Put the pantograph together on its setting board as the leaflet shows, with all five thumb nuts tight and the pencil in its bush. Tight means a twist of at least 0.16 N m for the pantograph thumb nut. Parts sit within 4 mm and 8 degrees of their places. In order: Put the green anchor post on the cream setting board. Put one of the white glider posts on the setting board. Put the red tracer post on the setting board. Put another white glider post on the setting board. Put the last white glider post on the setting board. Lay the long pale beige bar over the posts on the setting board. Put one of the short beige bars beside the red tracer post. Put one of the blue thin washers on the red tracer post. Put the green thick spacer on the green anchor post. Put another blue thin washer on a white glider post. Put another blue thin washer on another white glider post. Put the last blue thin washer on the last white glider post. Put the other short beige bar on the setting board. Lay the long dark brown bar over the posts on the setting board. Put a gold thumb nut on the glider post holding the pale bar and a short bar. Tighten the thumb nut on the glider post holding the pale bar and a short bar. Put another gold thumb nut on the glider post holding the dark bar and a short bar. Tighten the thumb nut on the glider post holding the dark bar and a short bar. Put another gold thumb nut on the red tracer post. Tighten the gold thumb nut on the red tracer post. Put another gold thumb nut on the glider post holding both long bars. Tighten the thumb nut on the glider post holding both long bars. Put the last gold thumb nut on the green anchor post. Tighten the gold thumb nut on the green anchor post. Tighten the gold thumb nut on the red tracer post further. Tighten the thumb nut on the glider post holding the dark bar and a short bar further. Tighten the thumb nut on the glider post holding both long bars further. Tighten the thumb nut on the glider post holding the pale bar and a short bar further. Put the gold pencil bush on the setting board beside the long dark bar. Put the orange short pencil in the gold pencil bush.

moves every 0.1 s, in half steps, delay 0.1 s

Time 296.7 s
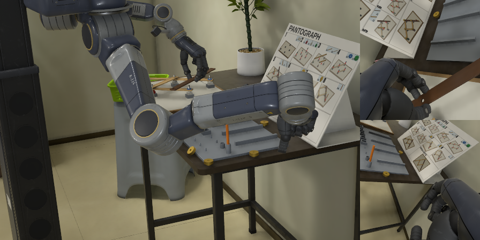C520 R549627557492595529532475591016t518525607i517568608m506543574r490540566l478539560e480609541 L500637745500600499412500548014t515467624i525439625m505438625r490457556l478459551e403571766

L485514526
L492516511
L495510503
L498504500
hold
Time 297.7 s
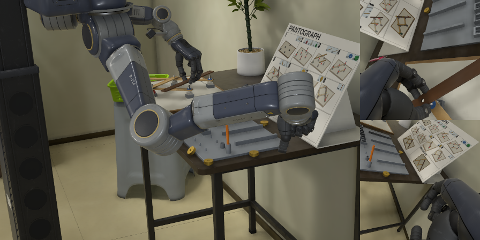C520 R549627557492595529532475591016t518525607i517568608m506543574r490540566l478539560e480609541 L497641751499600499417500556014t515467624i525439625m505438625r490457556l478459551e401576766

L498508500500498498500
L498510500501498496500
L498510500501498496500i496516494m500513495
hold
hold
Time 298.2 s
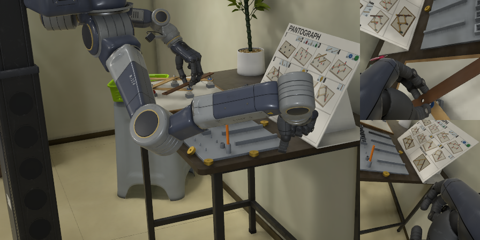C520 R549627557492595529532475591016t518525607i517568608m506543574r490540566l478539560e480609541 L497643751501600499416502554014t515467624i524439625m506438625r490457556l478459551e400578765

L496502499
L496504499
L498504500
L498504502
L498504500
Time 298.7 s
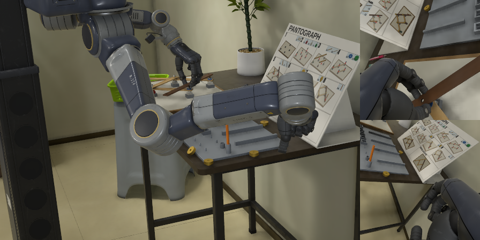C520 R549627557492595529532475591016t518525607i517568608m506543574r490540566l478539560e480609541 L497644751501600499416502554014t515467624i523438625m506438625r490457556l478459551e400579765

L498504500
hold
L498502500
L498502500
Lt502472489m500513494
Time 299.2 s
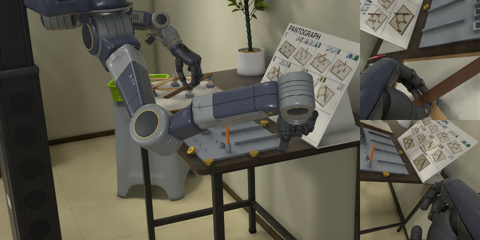C520 R549627557492595529532475591016t518525607i517568608m506543574r490540566l478539560e480609541 L497645751501600499416502554014t515467624i523438625m506438625r490457556l478459551e400580765

hold
hold
hold
L498498502500504500500
L496498501500506500500
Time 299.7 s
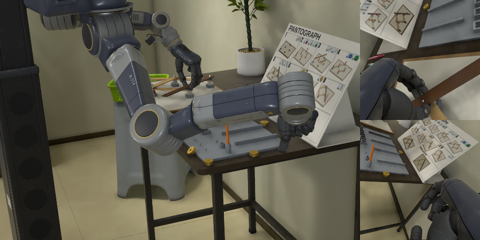C520 R549627557492595529532475591016t518525607i517568608m506543574r490540566l478539560e480609541 L497645751501600499416502555014t514468624i523439625m507438625r490457556l478459551e400580765

hold
L498502500
hold
L498502500
Le504496501
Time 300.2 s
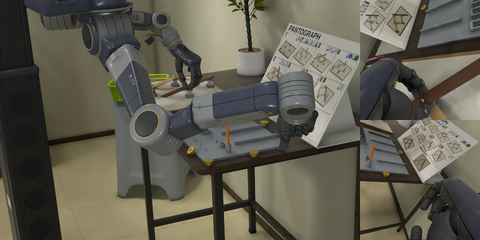C520 R549627557492595529532475591016t518525607i517568608m506543574r490540566l478539560e480609541 L496646751501600499418502557014t514468624i523439625m507438625r490457556l478459551e400580765

hold
hold
hold
L498496500
L498492500
L498490500
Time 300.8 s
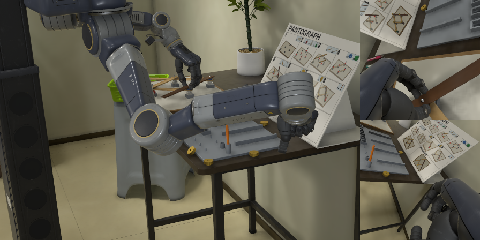C520 R549627557492595529532475591016t518525607i517568608m506543574r490540566l478539560e480609541 L496646751501600499418502557014t514468624i523439625m507438625r490457556l478459551e400580765

L498492500
L498492502
L498492502
L498492500
L498492500
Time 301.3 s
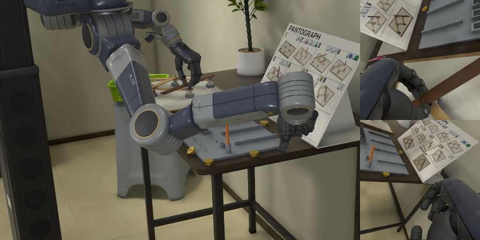C520 R549627557492595529532475591016t518525607i517568608m506543574r490540566l478539560e480609541 L496644752501600499417502556014t514468624i523439625m507438625r490457556l478459551e400579765

hold
hold
hold
L498496500t505471488i499515495
L498494498
L498498498502494498500
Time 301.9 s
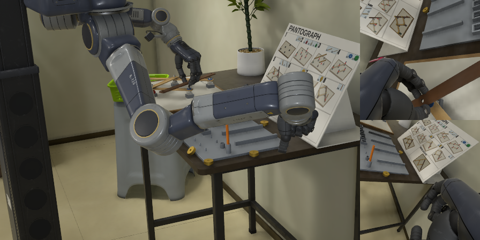C520 R549627557492595529532475591016t518525607i517568608m506543574r490540566l478539560e480609541 L496642752501600499418502557014t514468624i524439625m507438625r490457556l478459551e400578765

L499502496505488497500
L498502498505490497500
hold
hold
hold
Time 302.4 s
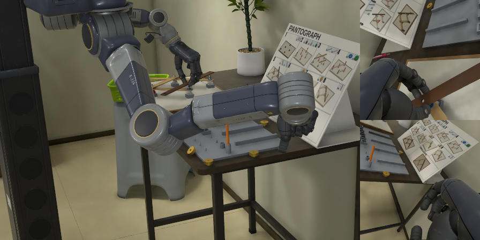C520 R549627557492595529532475591016t518525607i517568608m506543574r490540566l478539560e480609541 L496643751503600502414501551014t514468624i525440626m507438625r490457556l478459551e398577765

L500500500498500498500
L500504502494496497500e498504500
L500506502494496497500
Lt506471488
hold
L498502502
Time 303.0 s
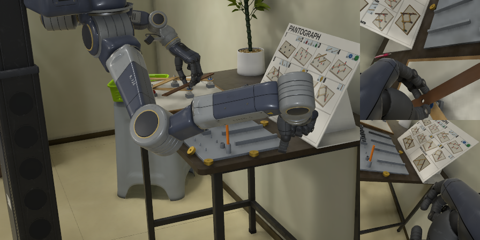C520 R549627557492595529532475591016t518525607i517568608m506543574r490540566l478539560e480609541 L497644751505600499413505550014t514468624i525440626m507438625r490457556l478459551e398578765

L498504500
L498504500
L498504500
L498504500
L498504500
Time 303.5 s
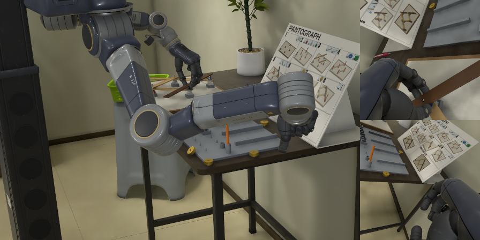C520 R549627557492595529532475591016t518525607i517568608m506543574r490540566l478539560e480609541 L497645751505600499413504550014t515468624i525439626m507438625r490457556l478459551e398579765

L498504502
hold
L498500500
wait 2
L498498500500502500500
L498498502500506500500
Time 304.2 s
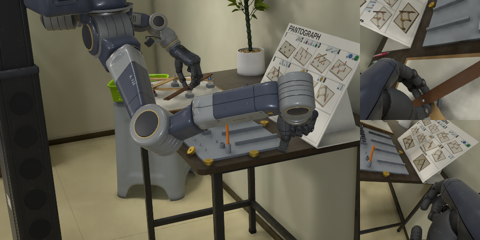C520 R549627557492595529532475591016t518525607i517568608m506543574r490540566l478539560e480609541 L497646751505600499413504550014t516468624i525439626m507438625r490457556l478459551e398580765

L498498502498506500500
L498500500i496516494
L498502500500500500500
hold
hold
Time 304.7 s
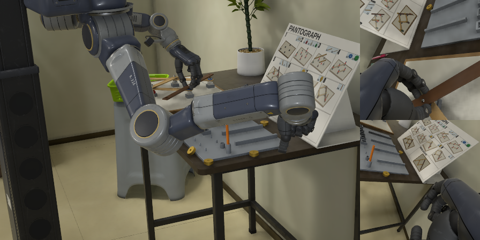C520 R549627557492595529532475591016t518525607i517568608m506543574r490540566l478539560e480609541 L497646752505600498415505553014t516468624i524439626m507438625r490457556l478459551e398581765

hold
L498498500500502500500
hold
L498498500500502500500
hold
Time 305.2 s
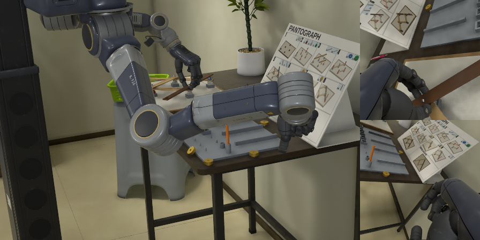C520 R549627557492595529532475591016t518525607i517568608m506543574r490540566l478539560e480609541 L497646751504600498416504553014t516468624i524439626m507439625r490457556l478459551e398581765

L498500500
hold
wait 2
L496496499
L496492499
L498490500
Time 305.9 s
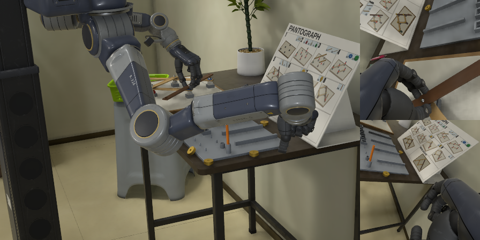C520 R549627557492595529532475591016t518525607i517568608m506543574r490540566l478539560e480609541 L497646751504600498416504554014t516468624i524439626m507439625r490457556l478459551e398581765

L500492500
L498492500
L498492500
L498492500
L498492500
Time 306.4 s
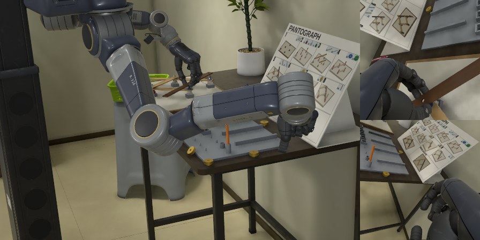C520 R549627557492595529532475591016t518525607i517568608m506543574r490540566l478539560e480609541 L497644751504600498416504554014t516468624i524439626m507439625r490457556l478459551e398580765

hold
hold
Lt503471489
hold
L498500502500502500500
L498500502498504500500
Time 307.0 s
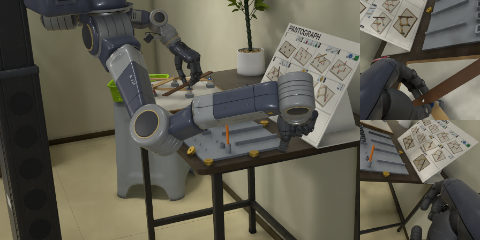C520 R549627557492595529532475591016t518525607i517568608m506543574r490540566l478539560e480609541 L497643751504600498416504554014t515468625i524439626m507439625r490457556l478459551e398579765

L500502500496504501500
hold
hold
L498502502
L498504502
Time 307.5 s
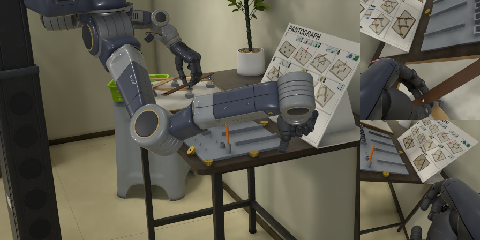C520 R549627557492595529532475591016t518525607i517568608m506543574r490540566l478539560e480609541 L497643751503600496417505556014t515468625i524439626m507439625r490457556l478459551e399580765

L498504502
L498504500
L498504500
L498504500
L498504500
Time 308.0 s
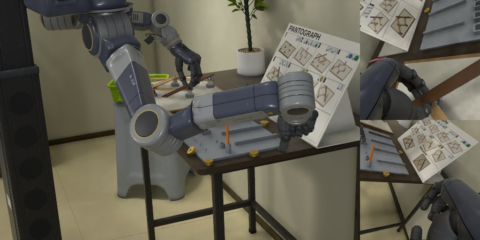C520 R549627557492595529532475591016t518525607i517568608m506543574r490540566l478539560e480609541 L497645752503600497417505556014t515468625i524439626m507439625r490457556l478459551e399581765

hold
L498502500
L498500500
hold
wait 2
L498498502500498500500
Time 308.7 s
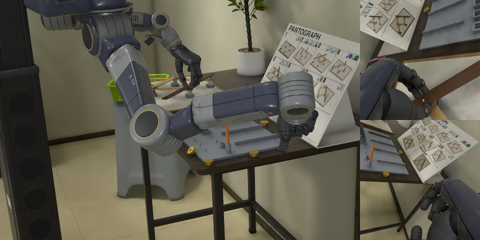C520 R549627557492595529532475591016t518525607i517568608m506543574r490540566l478539560e480609541 L497646751503600497417505556014t515468625i524439626m507439625r490457556l478459551e399582765

L496498501
L496500499e500490502
Le506496501
L498500500
hold
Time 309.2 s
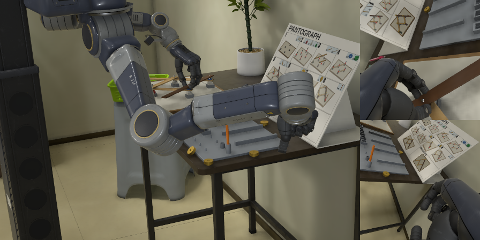C520 R549627557492595529532475591016t518525607i517568608m506543574r490540566l478539560e480609541 L496646752503600497417505555014t515468625i524439626m507439625r490457556l478459551e399581765

hold
hold
L498502500
L498504500
L498506500
L498504500
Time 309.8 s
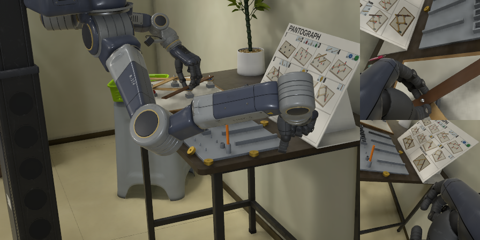C520 R549627557492595529532475591016t518525607i517568608m506543574r490540566l478539560e480609541 L496646752503600497417505555014t515468625i524439626m507439625r490457556l478459551e399581765

L498498500
hold
hold
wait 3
L498500500t501481493i499510496m499508497
Lt500495499i500502499m500502499
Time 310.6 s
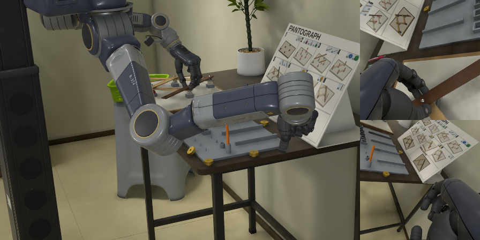C520 R549627557492595529532475591016t518525607i517568608m506543574r490540566l478539560e480609541 L496646751503600497417505555014t515468625i524439626m507439625r490457556l478459551e399581765

Lt500501500i500499500m500499500
Lt500502500i499498500m500498500
Lt500503500i499497500m500497500
Lt500505500i500495500m500495500r500501501l500500501
Lt500509500i500493500m500493500r500502504l500500503
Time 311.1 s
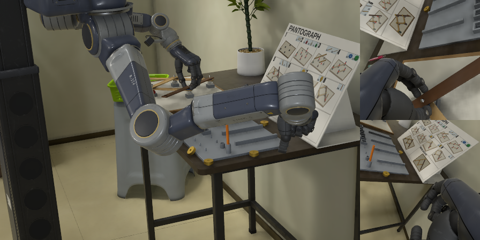C520 R549627557492595529532475591016t518525607i517568608m506543574r490540566l478539560e480609541 L496646751503600497417505555020t515471625i523436626m507435625r490457556l478459551e399582765

Lt500507500m500496500r500501505l501502505
Li500497500r500501505l501502506
Lr500501505l501502505
Lt500502500r500501505l500501504
Li500501500r500501503l500500502
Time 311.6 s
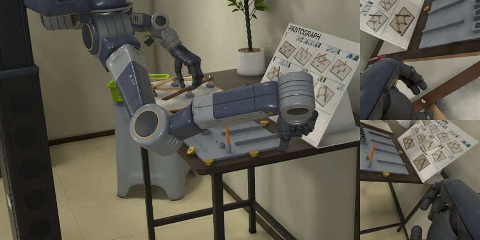C520 R549627557492595529532475591016t518525607i517568608m506543574r490540566l478539560e480609541 L496646751503600497417505555032t515477625i524430626m507430626r490459563l479461558e399581765

Lr500500502
Lt501501500
Lt501500500
L500492498
L506470489500502500500t500499500
L519452475500504500500t500502500i500497500m500497500
L541460447500508500500t500501500e544470506
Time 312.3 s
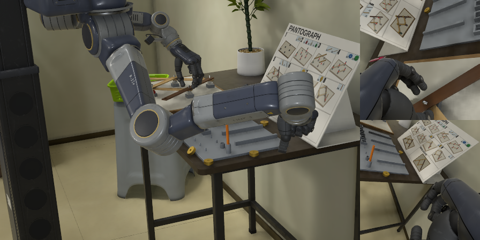C520 R549627557492595529532475591016t518525607i517568608m506543574r490540566l478539560e480609541 L497644751503600497417504555032t515478624i524431626m507430626r490460566l479461559e400580765

L557476423502512502500
L567488415502512502500
L567494415500512500500e587496490
L565498414500512500500e588496484
L564500416502512500500e590494478
